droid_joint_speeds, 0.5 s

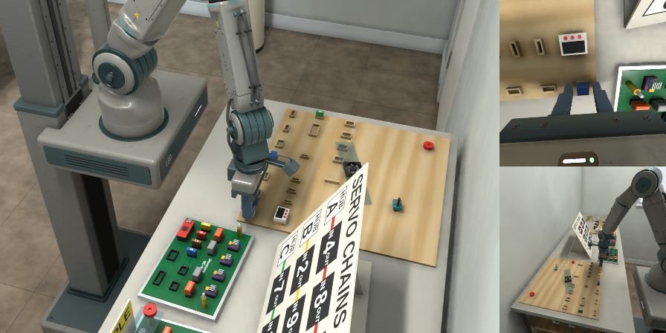R joints 6 27 -22 131 24 25 -47, 395 -156 880, 0 0 -100, -2 -100 0, 33. Torso joints 535. Base. Camera 653 -1046 1835, -21 71 -67, 96 28 0

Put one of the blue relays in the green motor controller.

[-0.03, -0.04, -0.04, 0.00, -0.04, 0.04, 0.03, 1.00, 0.000, 0.000, 0.000, 0.000]
